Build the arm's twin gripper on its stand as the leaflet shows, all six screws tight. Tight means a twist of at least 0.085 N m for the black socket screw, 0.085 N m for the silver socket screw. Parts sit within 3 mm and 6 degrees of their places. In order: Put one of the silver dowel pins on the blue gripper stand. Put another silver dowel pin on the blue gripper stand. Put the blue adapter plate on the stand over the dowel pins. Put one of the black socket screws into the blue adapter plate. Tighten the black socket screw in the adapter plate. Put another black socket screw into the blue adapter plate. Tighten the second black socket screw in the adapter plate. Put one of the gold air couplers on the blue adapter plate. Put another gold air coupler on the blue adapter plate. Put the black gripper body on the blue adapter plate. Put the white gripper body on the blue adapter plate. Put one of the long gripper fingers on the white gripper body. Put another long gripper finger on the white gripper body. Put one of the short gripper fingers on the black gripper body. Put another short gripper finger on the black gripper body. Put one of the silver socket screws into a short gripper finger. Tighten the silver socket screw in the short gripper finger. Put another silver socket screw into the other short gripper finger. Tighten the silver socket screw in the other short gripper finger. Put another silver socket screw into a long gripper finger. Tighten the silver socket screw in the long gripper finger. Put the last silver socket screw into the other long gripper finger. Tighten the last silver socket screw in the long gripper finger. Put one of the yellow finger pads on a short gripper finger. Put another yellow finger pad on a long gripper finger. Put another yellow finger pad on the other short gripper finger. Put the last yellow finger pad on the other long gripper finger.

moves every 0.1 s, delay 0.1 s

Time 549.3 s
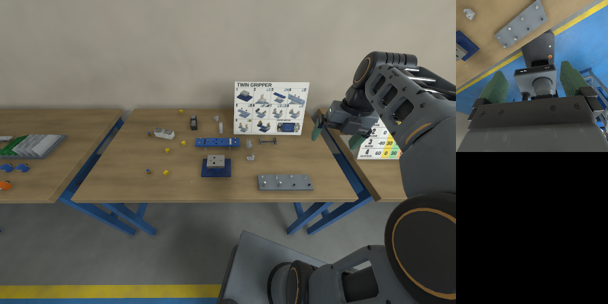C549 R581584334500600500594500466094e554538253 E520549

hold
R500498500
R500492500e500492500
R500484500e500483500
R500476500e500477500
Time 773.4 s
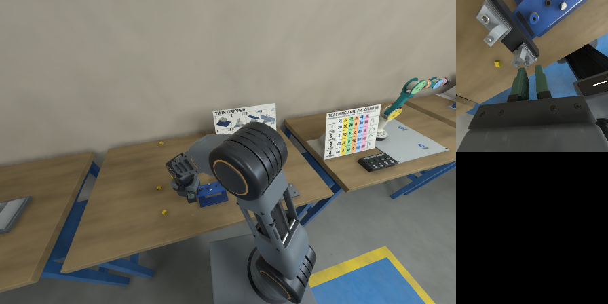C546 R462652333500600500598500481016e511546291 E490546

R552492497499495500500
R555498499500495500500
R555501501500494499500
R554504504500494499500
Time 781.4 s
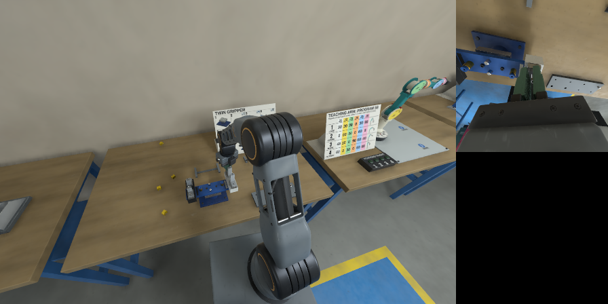C546 R500656372499600500578501562008e523553311 E490546

R500502500
hold
hold
R500501500500500500514
hold
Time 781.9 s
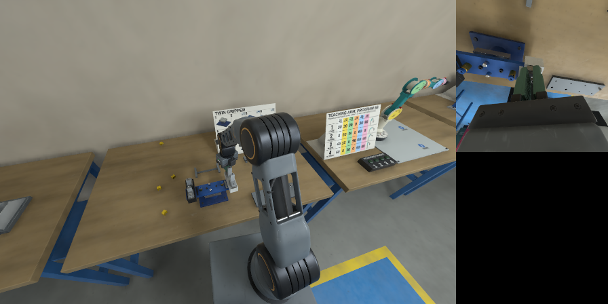C546 R500658372500600500578501562008e522553311 E490546

hold
hold
hold
hold
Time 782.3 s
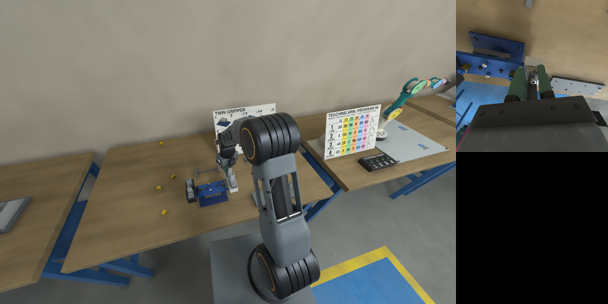C546 R501658372500600500578501562022e522553311 E490546

R500497500500499500500
R500492500500498500500
R500488502500491500500
R499489505500480500500
R498493508500470500500
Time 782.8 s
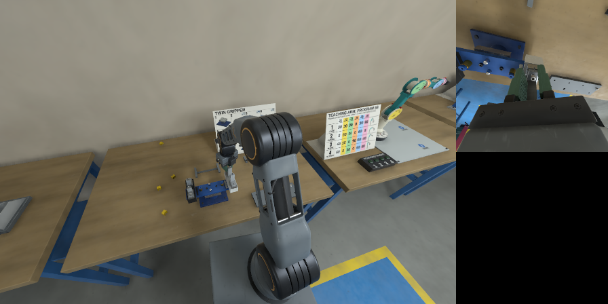C546 R500656373500600500575501566022e523552310 E490546

R498497510500464500500
R498501510500462500500
R498505508500465500500
R499509504500474500500
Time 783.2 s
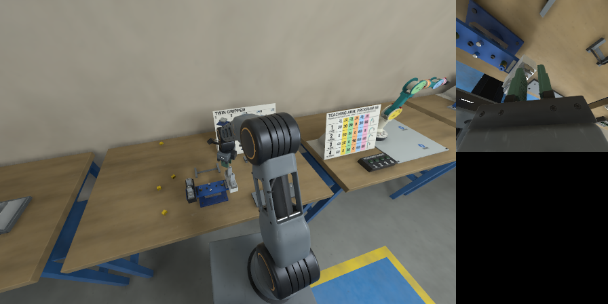C546 R500654376500600499535501594022e522554312 E490546

R500511502500485500500
R500509500500494500500
R500505498
R500501497
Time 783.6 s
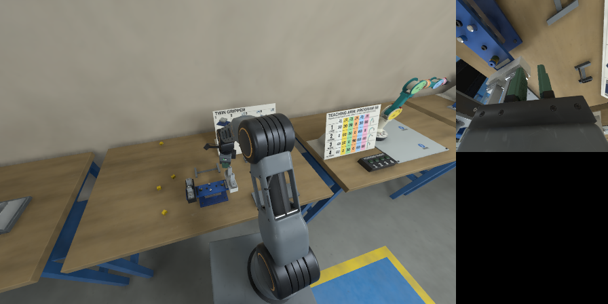C546 R499658378500600499509501600022e521556315 E490546

R500499496
hold
hold
R507501497
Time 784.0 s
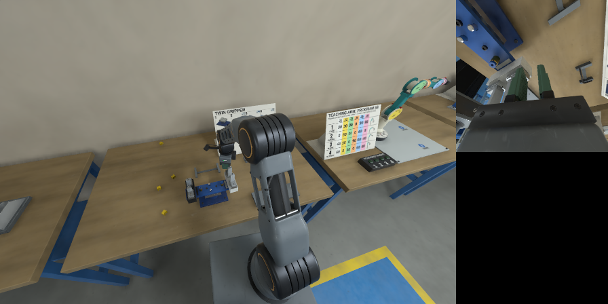C546 R499658376500600499509501600022e522555314 E490546

R514501496
R520502495
R520502496
R514502499
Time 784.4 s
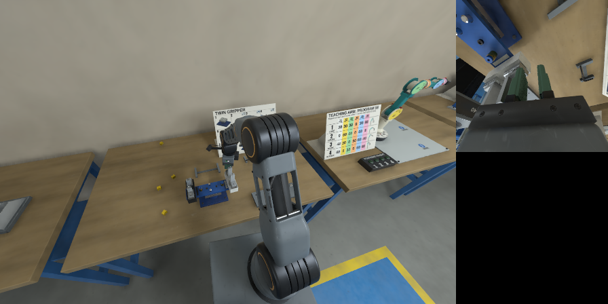C546 R504658376499600500510500600021e524554313 E490546

R504501501
R487500503
R473498503
R478498500
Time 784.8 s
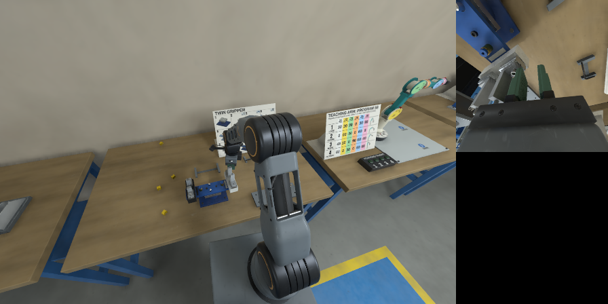C546 R505659377500600499510501600022e524555314 E490546

R493500497
R507500496
R515501496
R520502496
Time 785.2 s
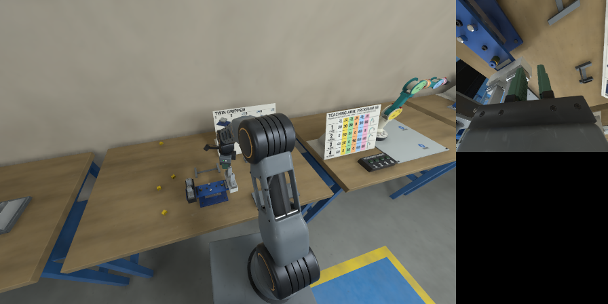C546 R500658376500600500510500600021e522555314 E490546

R520502496
R514502498
R504501501
R487500503
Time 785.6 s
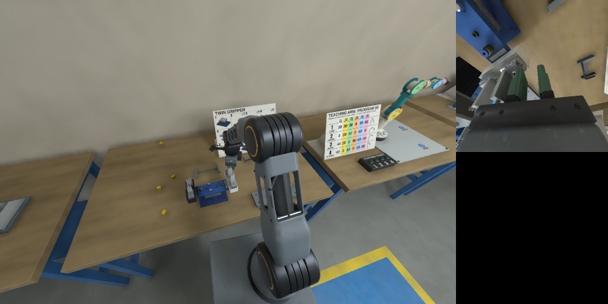C546 R506659376499600499510501600022e525554313 E490546

R474499504
R479499500
R493500497
R507500496
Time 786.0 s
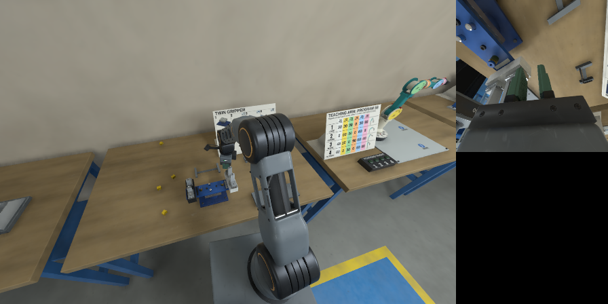C546 R500659377500600499510501600022e522556314 E490546

R515500496
R520501496
R520501496
R514500498
